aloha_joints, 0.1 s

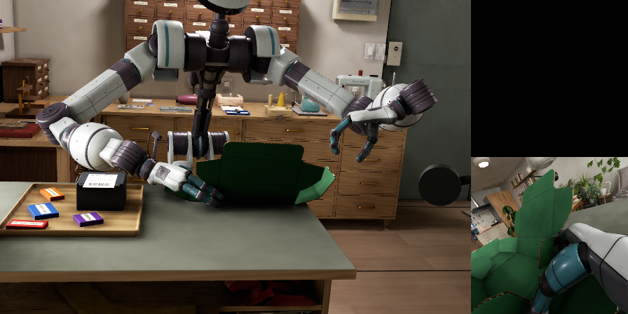R joints 57 54 -42 100 105 -28 13, 733 -162 878, -4 85 -52, 98 13 13, 119, tips 30 -25 144, 30 138 149, 6 138 150. L joints 86 37 -35 69 109 -102 -74, 779 247 1008, -7 -30 -95, 23 92 -31, 55, tips 21 -20 153, 30 -96 154, 5 -96 154. Torso joints 435. Base. Camera 2173 -510 1361, -93 27 -24, 27 96 6
[1.499, 0.642, -0.602, 1.206, 1.897, -1.780, -1.290, 0.46, 0.021, -0.020, 0.153, 0.030, -0.096, 0.154, 0.005, -0.096, 0.154, 0.988, 0.941, -0.731, 1.749, 1.839, -0.493, 0.222, 1.00, 0.030, -0.025, 0.144, 0.030, 0.138, 0.149, 0.006, 0.138, 0.150, 0.435, 0.000, 0.000, 0.000]

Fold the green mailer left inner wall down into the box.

[1.487, 0.638, -0.589, 1.173, 1.914, -1.785, -1.320, 0.47, 0.021, -0.020, 0.153, 0.030, -0.096, 0.154, 0.005, -0.096, 0.154, 0.961, 0.928, -0.714, 1.748, 1.851, -0.474, 0.164, 1.00, 0.017, -0.028, 0.142, 0.030, 0.138, 0.149, 0.006, 0.138, 0.150, 0.434, 0.000, 0.000, 0.000]
